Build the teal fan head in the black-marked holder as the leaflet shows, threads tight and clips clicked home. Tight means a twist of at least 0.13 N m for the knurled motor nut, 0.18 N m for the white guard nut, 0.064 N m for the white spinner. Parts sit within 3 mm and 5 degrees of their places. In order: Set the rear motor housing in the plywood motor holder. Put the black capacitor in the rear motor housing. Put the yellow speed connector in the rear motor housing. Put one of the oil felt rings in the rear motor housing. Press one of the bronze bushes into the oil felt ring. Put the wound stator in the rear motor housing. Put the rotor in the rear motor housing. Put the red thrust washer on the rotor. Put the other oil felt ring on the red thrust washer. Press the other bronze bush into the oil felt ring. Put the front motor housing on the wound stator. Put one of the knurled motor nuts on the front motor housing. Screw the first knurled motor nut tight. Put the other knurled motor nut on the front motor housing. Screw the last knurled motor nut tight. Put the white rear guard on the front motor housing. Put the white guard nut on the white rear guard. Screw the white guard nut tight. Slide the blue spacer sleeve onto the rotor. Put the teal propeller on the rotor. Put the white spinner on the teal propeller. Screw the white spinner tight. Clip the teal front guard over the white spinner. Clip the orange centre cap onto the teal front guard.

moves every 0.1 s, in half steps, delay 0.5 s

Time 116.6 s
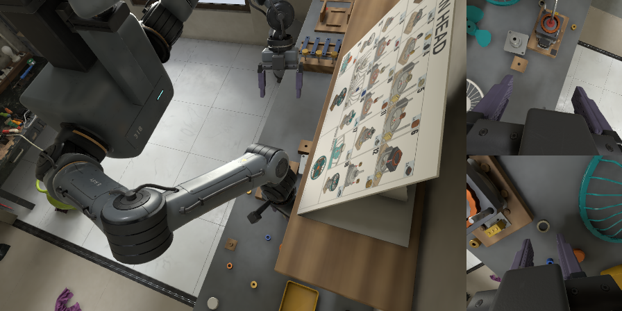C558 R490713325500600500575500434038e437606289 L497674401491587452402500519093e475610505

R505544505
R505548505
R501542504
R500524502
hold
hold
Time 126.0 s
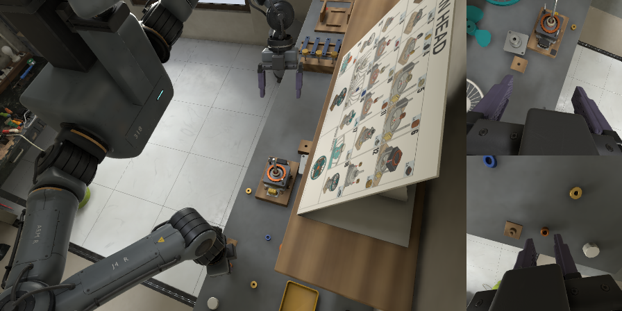C558 R448713292500600499515499401031e393612255 L497674401491587452402500519093e475610505

R498550498e509546494
R498548498e507532495
R500532500
R498514500
hold
R500500500
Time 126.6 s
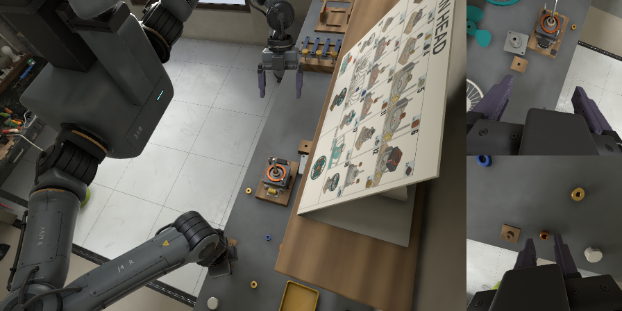C558 R448719292500600499515499401031e394618254 L497674401491587452402500519093e475610505

R500500500500500500469
hold
R500500500
hold
hold
hold
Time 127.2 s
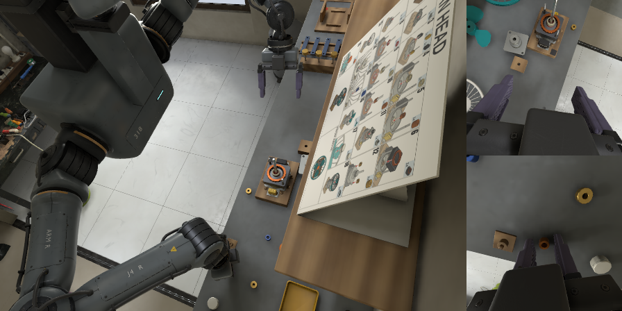C558 R448724292500600499515499401031e395620254 L497674401491587452402500519093e475610505

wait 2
R502480502
R506458509
R521446530
R534442555
R546438572
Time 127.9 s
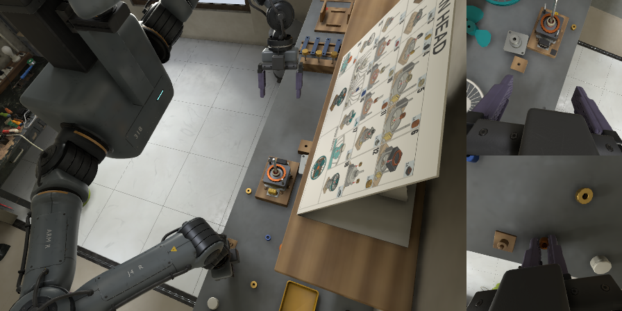C558 R448724292500600499515499401015e395620254 L497674401491587452402500519093e475610505

R551438577e569456543
R552440581e570454550
R551444585e567460555
R553446587502500500500e564456563
R555446589e559446574
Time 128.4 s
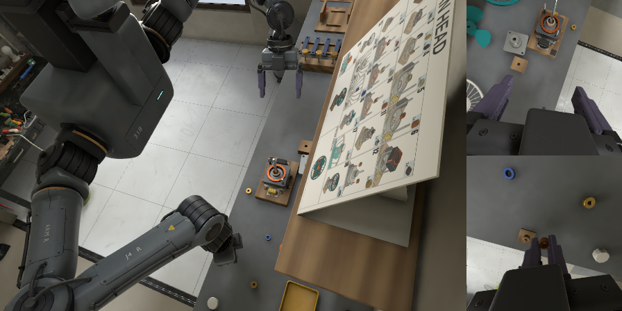C558 R455709303500600499515499401015e403612259 L497674401491587452402500519093e475610505

R555446588e555452577
R551448585e549466574
R551450585e547474574
R552452583e545478577
R549460576e537482574
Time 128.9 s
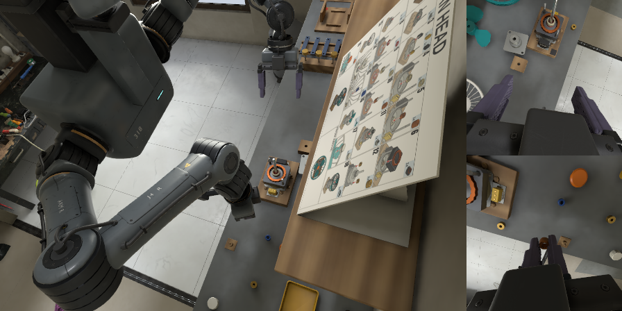C558 R470693327500600499515500401015e422599276 L497674401491587452402500519093e475610505

R541472565e526480570
R523494541e514484547
R507514516e507494520
R502514502e503500505
R500506500
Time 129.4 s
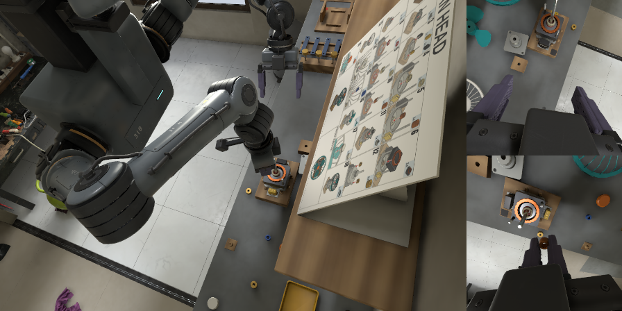C558 R484679350499600500515500401015e435591298 L497674401491587452402500519093e475610505

hold
hold
R500510500
R500518498
R500514498
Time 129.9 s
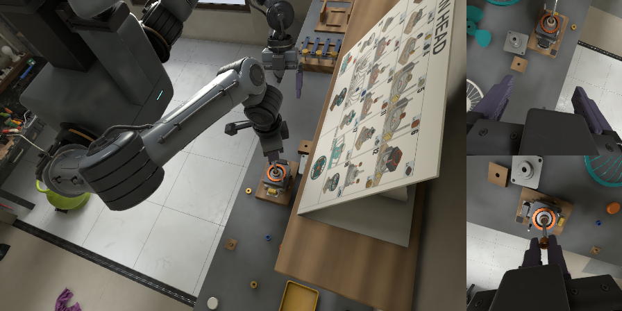C558 R487680355500600500515500401015e437589304 L497674401491587452402500519093e475610505

hold
R500500500
hold
hold
hold
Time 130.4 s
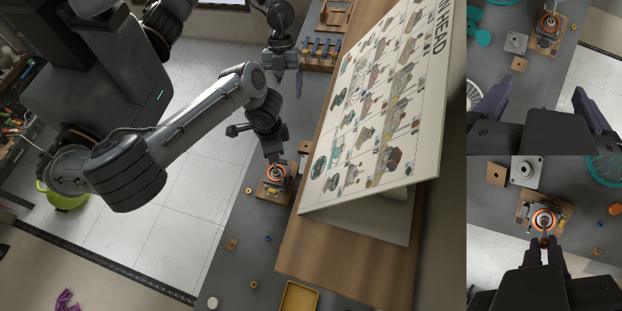C558 R487683355500600500515500401015e438591304 L497674401491587452402500519093e475610505

R498502500
R498508500
R500512500
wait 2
R500502500
hold
R500500500
hold
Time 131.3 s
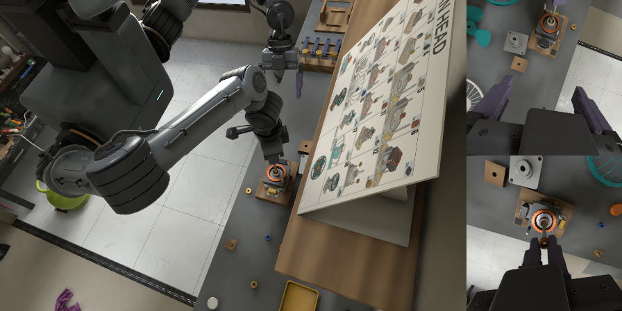C558 R487685355500600500515500401015e438592304 L497674401491587452402500519093e475610505

R500510498
R499530496
R499546496
R500554498
R500542500e510520502
R500514500e502502502
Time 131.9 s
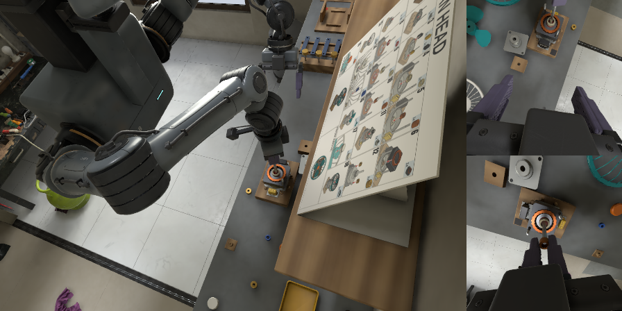C558 R487685355500600500515500401015e438592304 L497674401491587452402500519093e475610505

R500488500
R500474500
R500468500
R500468500
R500482500
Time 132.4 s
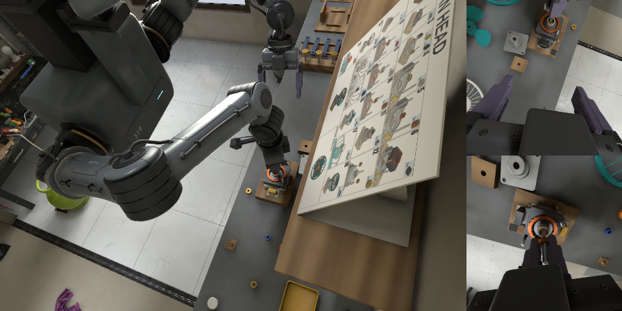C558 R487696355500600500515500401015e441598303 L497674401491587452402500519093e475610505

R500506502
R500522502
R500526500
R500524500
R500524500
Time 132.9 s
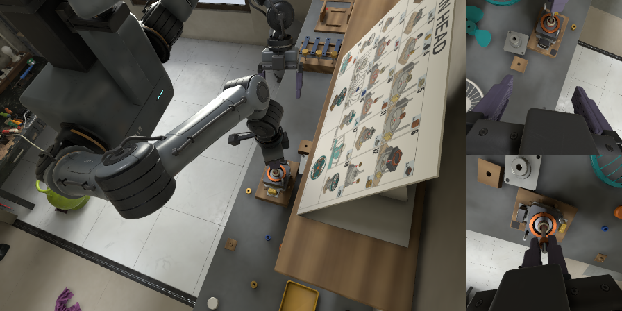C558 R487689355500600500515500401015e439594303 L497674401491587452402500519093e475610505

R498526500
R498526500e506510503
R500526500e506508503
R500524500
R500524500
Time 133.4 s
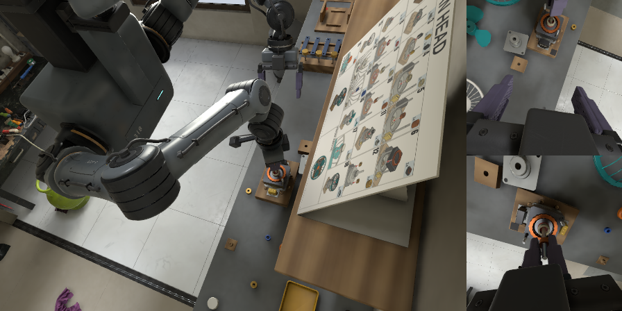C558 R487695355500600500515500401015e441598303 L497674401491587452402500519093e475610505

R500524500
R500520502
hold
hold
hold
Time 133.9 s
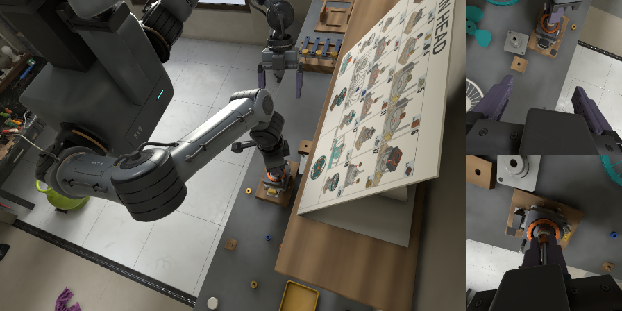C558 R487702355500600500515500401015e443602303 L497674401491587452402500519093e475610505

R498502498500500500514
R498502498500500500508
hold
R498502500
R500490502
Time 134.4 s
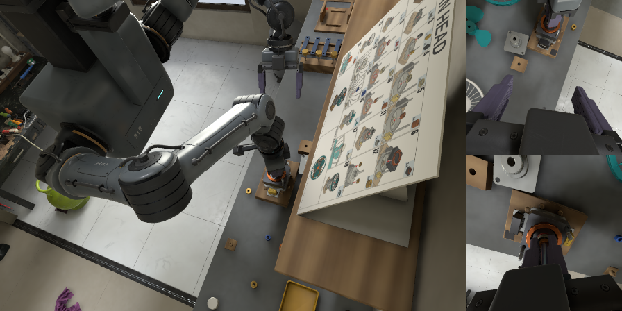C558 R487705355500600500515500401015e444603303 L497674401491587452402500519093e475610505

R500468500
R500446498
R500430498e479456502
R500420498
R500420498
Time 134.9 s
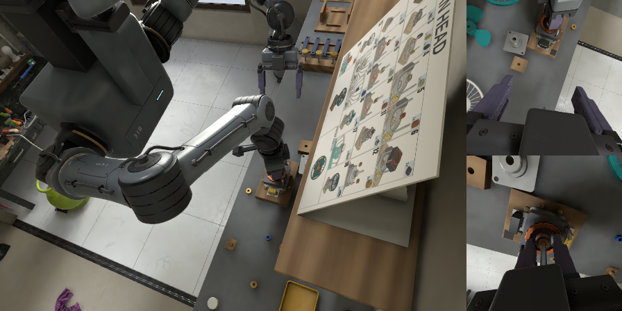C558 R487704355500600500515500401023e444603303 L497674401491587452402500519093e475610505

R494430487502494498500
R485444471507486495500
R469458447514474492500e435478421
R453466426519462487500
R445476414520454479540
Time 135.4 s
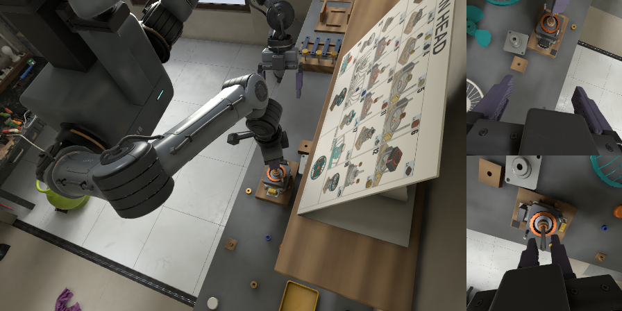C558 R487685354500600500515500401023e438592303 L497674401491587452402500519093e475610505

R445488414523450476540
R446500417522444469540e360552387
R449508415521440463540e350568401
R453508426517446464540e365574426
R466504445511460472536e398560457
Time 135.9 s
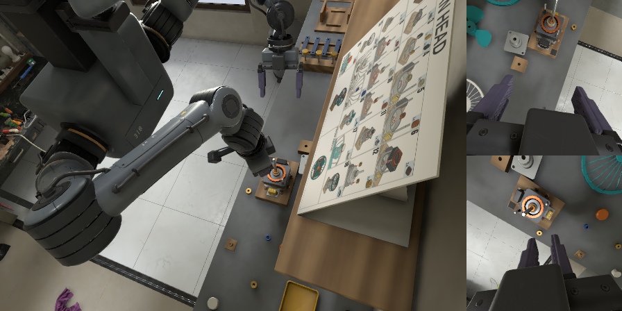C558 R477674338510598515543509410023e416589278 L497674401491587452402500519093e475610505

R480502466505476483500
R493500484501490492500
hold
hold
hold
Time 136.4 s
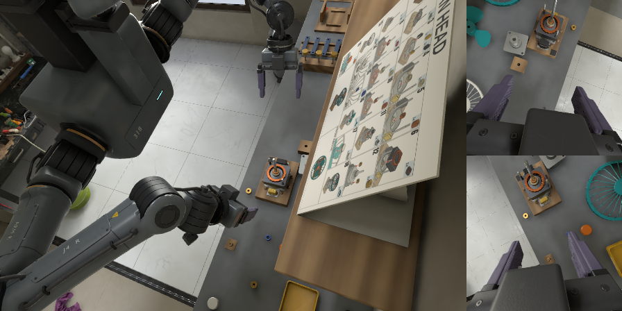C558 R464674318525588540583502444087e380606255 L497674401490587452402500519093e475610505

L510516481506488503460
L521532463511476504460e534474447
L531550445517464505460
L535564433519454506500
L536568425518450503500
L539564424518450501462
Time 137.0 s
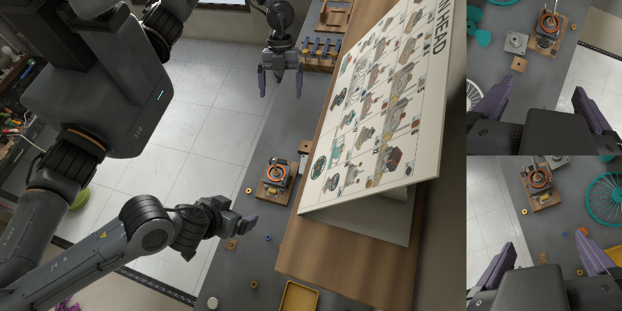C558 R463675316526587542585500447094e377608254 L497675401491587452402500518093e477609503

L538564426516450499500
L536562427513450498500e531512376
L529550442509458498500e517508397
L522534459507470497500e510512427
L512516478
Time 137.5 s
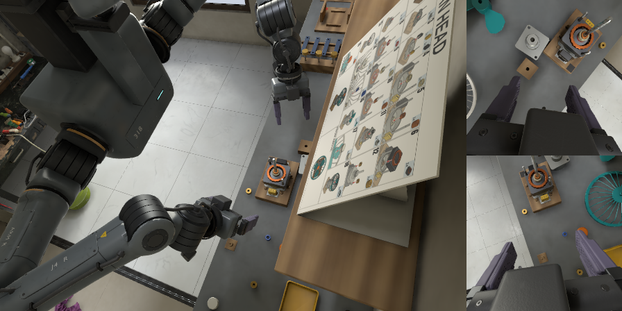C558 R463674316526587542585500447094e377608254 L506691383502594466403495478058e492605474

L503504492500496498500
hold
hold
L503524494
L508546487
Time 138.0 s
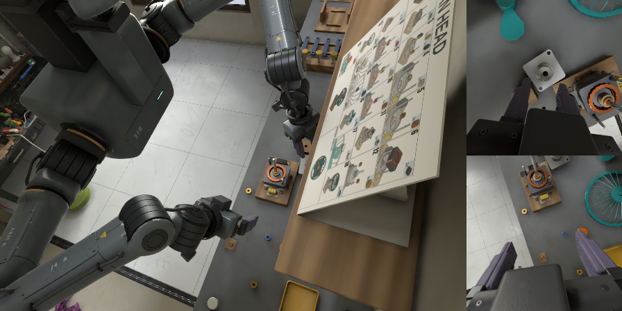C558 R463674316526587542585500447094e377608254 L514704368513597479417499444041e497608450

L506550487
L506540489
L503524494
hold
hold
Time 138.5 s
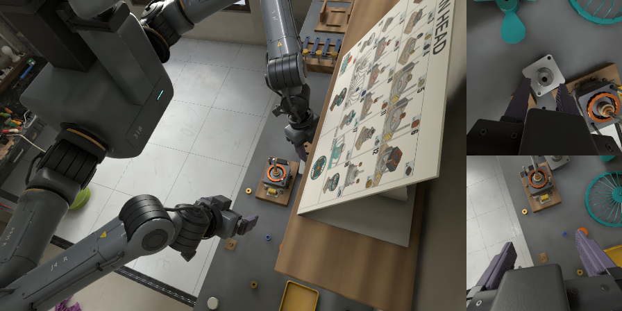C558 R463674316526587542585500447094e377608254 L515708367514597480418500443041e498612448

L500498500500498500460
L500500500500498500460
L500500500500500500460
hold
hold
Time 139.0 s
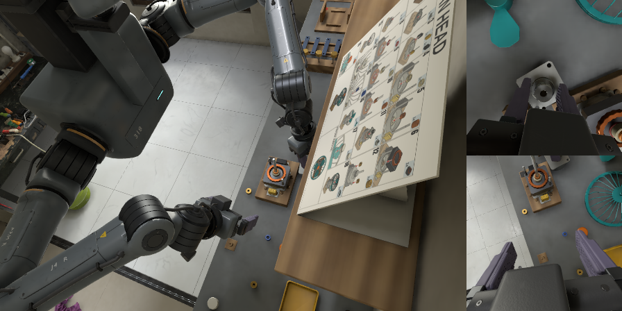C558 R463674316526587542585500447094e377608254 L516715365514597479418500443041e498615446

L500500500500500500472
hold
hold
hold
hold
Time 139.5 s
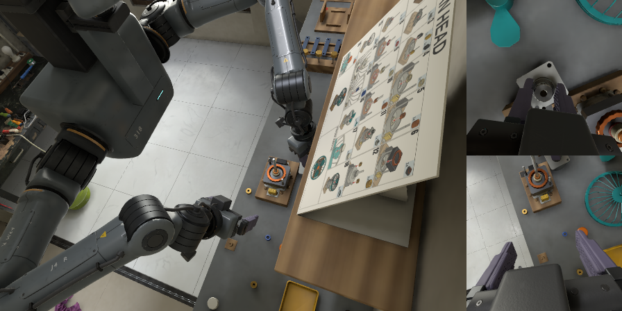C558 R463674316526587542585500447094e377608254 L516715365514597480418500443026e498615446

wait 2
L500472500e495480503
L496442499e491462506
L487414492500502500500e485446503
L475398483500504500500
L461392481502506500500
L453396479502506500500
L445400480500506500500e474444495
L437408480500506500500e472444495
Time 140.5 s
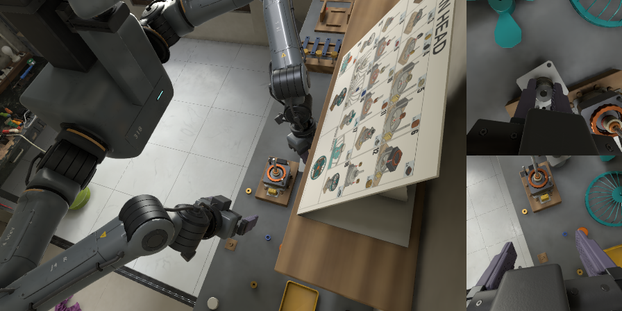C558 R463674316526587542585500447094e377608254 L515706365514597480418500443026e497608447

L425436478500506500500e477460483
L418472472500506502500e485476473
L441508479500504502500
L472528489
L492524497500502500500
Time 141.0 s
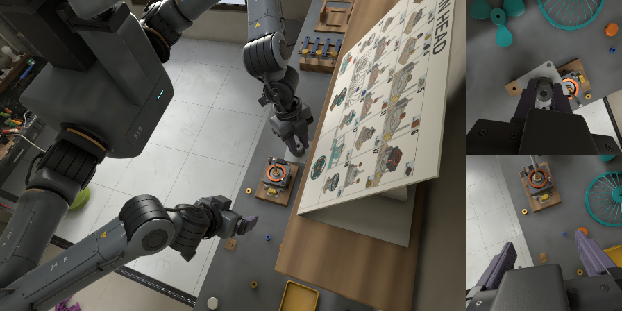C558 R463674316526587542585500447094e377608254 L503677359514597479415500447026e490592446

hold
hold
hold
hold
hold
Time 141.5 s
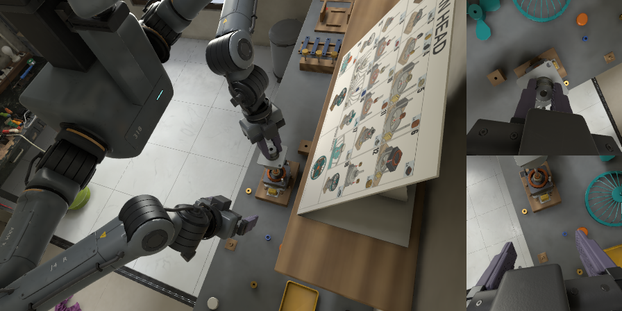C558 R463674316526587542585500447094e377608254 L488675354512597479413500450026e489591441

L502500500
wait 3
L502510500502500500500
L504520501506500501500
L502514500
L500504500
hold
hold
